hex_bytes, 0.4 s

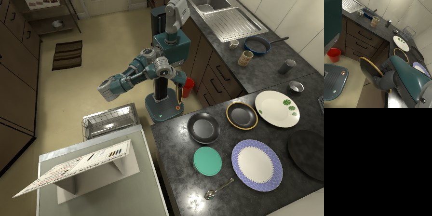R 99 723 569, -3 99 11, 98 1 19, 0, tips 17 40 123, 20 53 125, 4 48 125, -12 47 121, -28 49 109. Base. Camera 1729, 1 88 48, 100 -1 0

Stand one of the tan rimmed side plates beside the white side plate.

726429C018CC81C6B9FEA7F27FF80D8008008008008008007FC80D80F800800800800800800
